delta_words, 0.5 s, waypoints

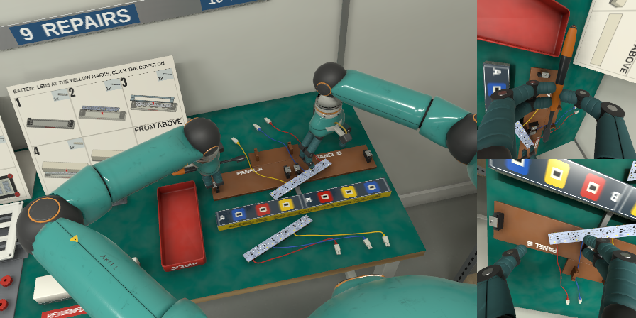R 132 843 714, 0 100 0, -86 0 -50, 88, tips 0 -56 146, 12 49 147, -12 49 147. L -159 788 646, -12 90 43, -34 -44 83, 6, tips 0 12 129, 12 -9 130, -12 -13 128. Base. Camera 910, -8 76 64, 99 10 0

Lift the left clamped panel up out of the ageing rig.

R near 1 cw 49 close 36t500516493i500479484m500479484 L right 0 close 6t500489494i500514492m500506497
